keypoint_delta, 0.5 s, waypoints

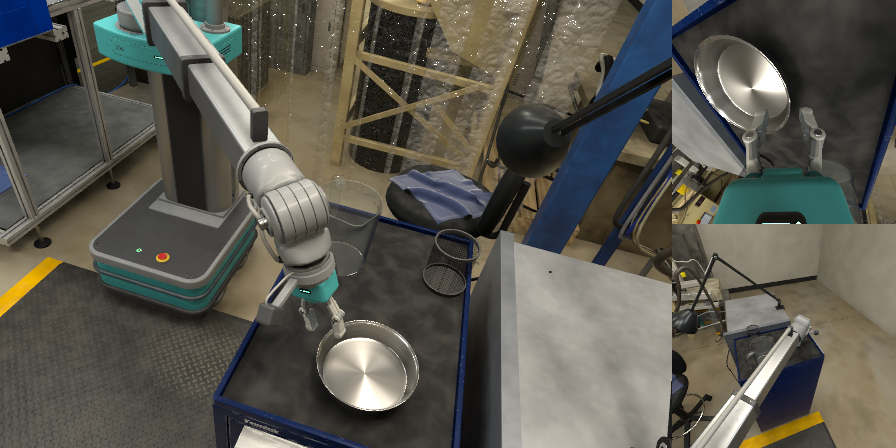R 50 541 420, 30 94 -16, -82 34 45, 35. Camera 609, 8 63 77, 99 -12 0

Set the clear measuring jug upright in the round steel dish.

R500535500
